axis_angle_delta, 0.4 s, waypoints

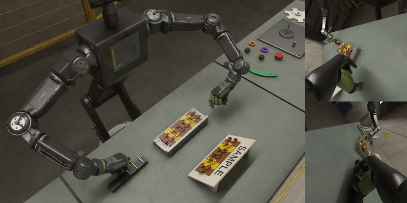R 391 -294 18, 27 24 -93, 1 97 25, 0, tips 18 37 106, 19 57 108, 7 44 66, -9 40 59, -21 40 53. L 468 269 50, 23 -11 -97, 43 90 0, 32, tips 15 -14 124, 15 -79 125, 7 -43 74, -10 -40 66, -21 -40 59. Base. Camera 872 -555 1066, -49 45 -75, 70 72 -3

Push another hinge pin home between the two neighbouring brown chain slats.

right position: 0.0 0.0 1.3; thumb: 0.0 0.3 -0.1; index: 0.0 -0.3 -0.1; middle: 0.0 0.1 -0.1; ring: -0.1 0.2 -0.1; little: 0.0 0.0 0.0
left position: 0.0 0.0 0.0; gripper: 3.2; thumb: 0.0 0.0 0.0; index: 0.0 -0.1 0.0; middle: 0.0 0.0 0.0; ring: 0.0 0.0 0.0; little: 0.0 0.0 0.0
base: 0.0 0.0 0.0
